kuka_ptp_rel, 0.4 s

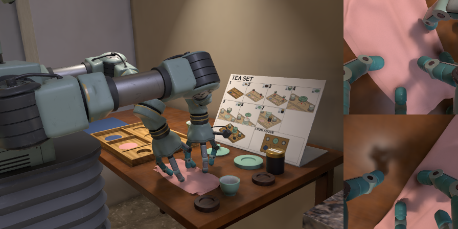R joints 96 7 -117 69 -98 79 36, 583 -28 20, 3 0 -100, -100 0 -3, 52, tips 0 -34 147, 29 17 147, -29 17 147. L joints 95 6 -113 107 -139 87 82, 486 -28 26, 37 0 -93, 93 0 37, 52, tips 0 34 147, 29 -17 147, -29 -17 147. Torso joints 308. Base. Camera -22 -787 442, 53 81 -24, 83 -56 -7

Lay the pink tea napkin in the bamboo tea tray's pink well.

R: PTP_REL {A1 -0.64, A2 -0.18, A3 -0.09, A4 -0.67, A5 -0.09, A6 -0.29, A7 -0.23}
L: PTP_REL {A1 -0.63, A2 -0.16, A3 -0.25, A4 -0.50, A5 -0.41, A6 -0.26, A7 0.05}
L: GRIP(51.7)
